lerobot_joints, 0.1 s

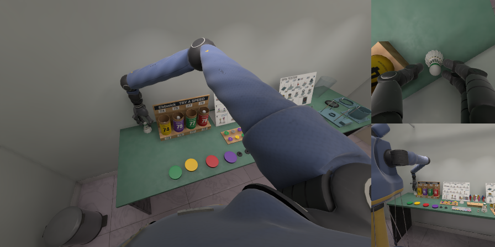R joints 93 6 -116 76 -65 9 111, 838 82 89, 0 0 -100, 64 77 0, 45, tips 0 -34 177, 15 33 178, -15 33 179. Torso joints 779. Base. Camera 134 -26 813, 63 -20 -75, -30 -95 0
{"j1.pos": 93.2, "j2.pos": 5.8, "j3.pos": -116.3, "j4.pos": 75.9, "j5.pos": -65.5, "j6.pos": 8.8, "j7.pos": 111.3, "grip.pos": 29, "thumb_x.pos": 0.0, "thumb_y.pos": -34.2, "thumb_z.pos": 177.2, "index_x.pos": 15.2, "index_y.pos": 32.7, "index_z.pos": 178.5, "middle_x.pos": -15.2, "middle_y.pos": 33.0, "middle_z.pos": 178.5, "t1.pos": 779.5, "forward.pos": 0.0, "left.pos": 0.0, "turn_left.pos": 0.0}

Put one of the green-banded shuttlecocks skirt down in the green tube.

{"j1.pos": 93.1, "j2.pos": 5.7, "j3.pos": -116.3, "j4.pos": 75.7, "j5.pos": -65.4, "j6.pos": 8.9, "j7.pos": 111.1, "grip.pos": 28, "thumb_x.pos": 0.0, "thumb_y.pos": -31.3, "thumb_z.pos": 177.2, "index_x.pos": 15.2, "index_y.pos": 29.8, "index_z.pos": 178.5, "middle_x.pos": -15.2, "middle_y.pos": 30.0, "middle_z.pos": 178.5, "t1.pos": 779.5, "forward.pos": 0.0, "left.pos": 0.0, "turn_left.pos": 0.0}
